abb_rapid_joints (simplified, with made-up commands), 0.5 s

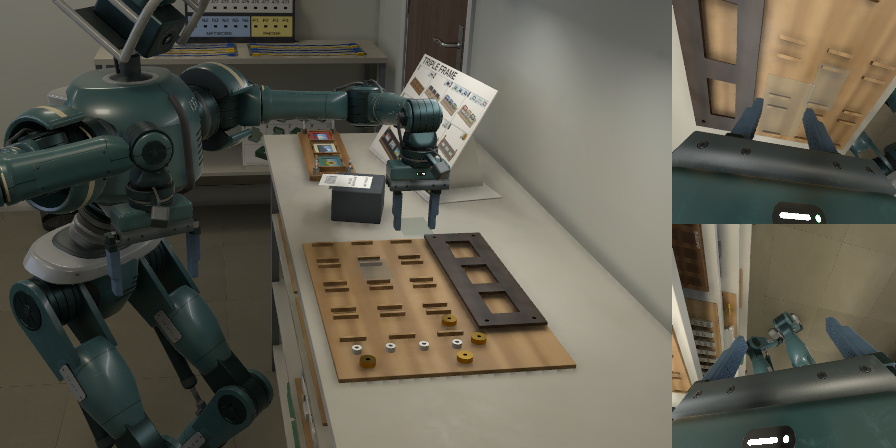R joints 117 72 -100 131 -73 97 -95, 320 -273 939, 0 0 -100, -44 -90 0, 110. L joints 88 42 -77 87 -92 101 -5, 516 224 903, 0 0 -100, -77 -64 0, 56. Torso joints 283. Base. Camera 1120 -1107 1513, -46 80 -39, 86 51 3
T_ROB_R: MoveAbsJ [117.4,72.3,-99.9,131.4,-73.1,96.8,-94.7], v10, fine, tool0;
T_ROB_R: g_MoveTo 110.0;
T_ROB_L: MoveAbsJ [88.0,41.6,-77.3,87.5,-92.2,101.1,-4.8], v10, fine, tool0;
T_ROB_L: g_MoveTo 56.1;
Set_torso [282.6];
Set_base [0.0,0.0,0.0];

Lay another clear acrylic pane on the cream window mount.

T_ROB_L: MoveAbsJ [88.6,62.3,-72.9,106.7,-87.1,104.5,-6.3], v300, fine, tool0;
T_ROB_L: g_MoveTo 47.1;
Set_base [0.1,-0.1,0.0];
